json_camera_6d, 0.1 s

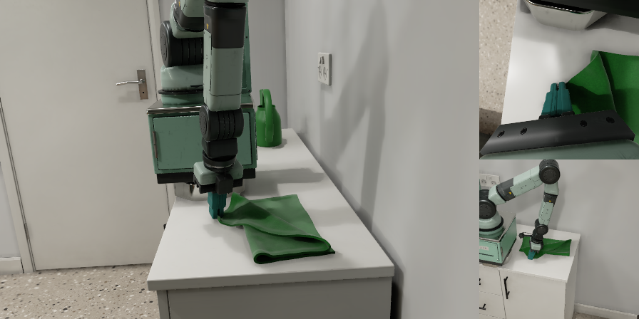R -52 114 932, -7 85 52, 92 -15 37, 3. Camera 1174, -5 -96 -27
{"arm": {"position": [-0.052, 0.114, 0.932], "rotation": [-0.394, -0.505, 0.768, 0.916, -0.150, 0.371], "gripper": 0.003}}

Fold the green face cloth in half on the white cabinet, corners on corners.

{"arm": {"position": [-0.048, 0.109, 0.932], "rotation": [-0.394, -0.505, 0.768, 0.916, -0.151, 0.371], "gripper": 0.003}}
